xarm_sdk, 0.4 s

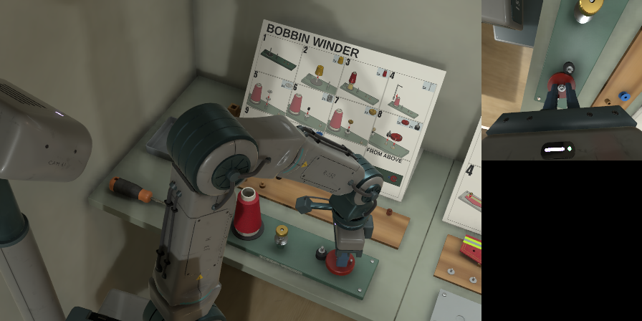R 322 -225 44, 0 0 -100, 96 28 0, 15. Base. Camera -419 -249 1046, 66 21 -72, 31 -95 1
arm.set_servo_cartesian([321.7, -225.3, 43.9, -179.7, 0.1, 106.0])
arm.set_gripper_position(116)
base.move(0.0, 0.0, 0.0)

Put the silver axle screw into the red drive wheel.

arm.set_servo_cartesian([322.6, -225.7, 43.3, -179.8, 0.1, 64.0])
arm.set_gripper_position(75)
base.move(0.1, 0.0, 0.0)
